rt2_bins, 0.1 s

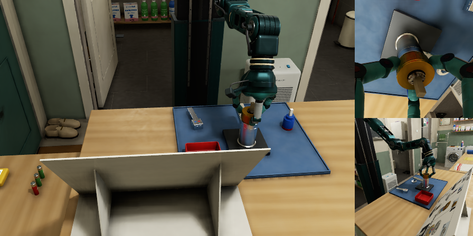R 618 0 1013, -20 3 -98, -96 20 20, 47, tips 0 -30 151, 28 16 152, -28 16 151. Base. Camera 1336 -332 1546, -80 13 -58, 16 99 0

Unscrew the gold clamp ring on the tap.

0 128 128 128 128 128 128 200 128 128 128 128 128 128 128 128 128 128 128 128
